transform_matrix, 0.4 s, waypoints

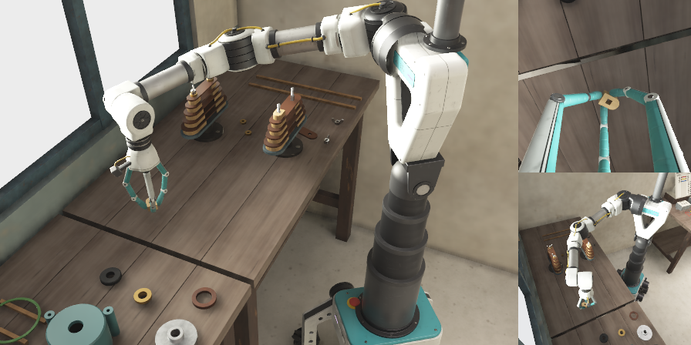R 662 -133 52, 0 0 -100, 17 -98 0, 20, tips 0 -12 198, 16 8 199, -17 8 199. Base. Camera 546 1008 1051, -12 -77 -63, -98 17 -3
matrix: 0.985 0.173 -0.001 0.662 0.173 -0.985 -0.001 -0.133 -0.001 0.001 -1.000 0.052; gripper: 0.020; thumb: 0.000 -0.012 0.198; index: 0.016 0.008 0.199; middle: -0.017 0.008 0.199
base: 0.000 0.000 0.000

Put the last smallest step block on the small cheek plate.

matrix: 0.990 0.144 -0.002 0.646 0.144 -0.990 0.000 -0.143 -0.002 0.000 -1.000 0.073; gripper: 0.006; thumb: 0.000 -0.010 0.198; index: 0.010 0.007 0.197; middle: -0.010 0.007 0.197
